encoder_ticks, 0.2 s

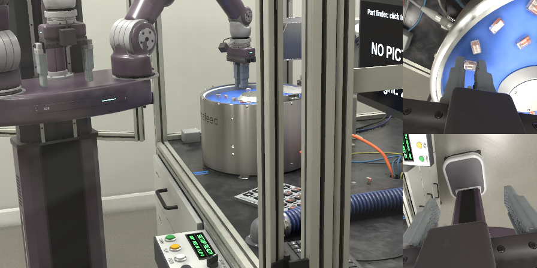R joints -19 0 7 119 0 55 19, 336 -93 403, 0 0 -100, 0 -100 0, 94. L joints 109 38 20 76 0 46 -11, -91 634 233, 0 0 -100, 99 13 0, 17. Torso joints 778. Base. Camera 1789 -535 673, -85 46 -27, 48 88 -4
1834,2045,2123,3402,2048,2671,2262,94,3285,2479,2275,2916,2048,2570,1920,17,778,0,0,2048

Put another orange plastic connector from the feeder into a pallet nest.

1834,2045,2123,3402,2049,2670,2261,94,3276,2441,2263,2931,2048,2604,1926,14,778,0,0,2048
